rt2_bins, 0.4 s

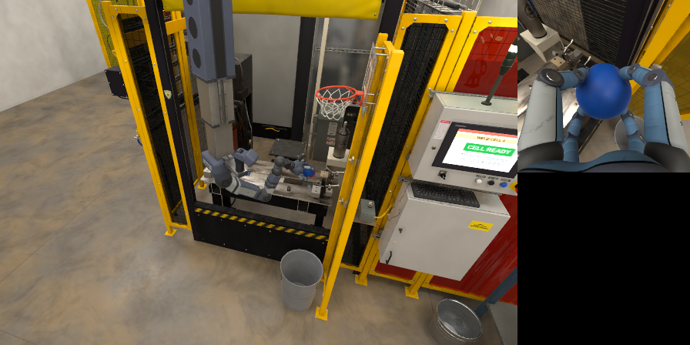R 158 562 1110, 23 83 -51, 59 -54 -60, 66, tips 0 -40 148, 41 0 148, -1 43 147, -48 0 147. Base. Camera 1176 -578 2207, -65 47 -60, 58 82 1

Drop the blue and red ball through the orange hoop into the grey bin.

0 128 128 156 128 128 128 168 128 128 128 128 128 128 128 128 128 128 128 128 128 128 128
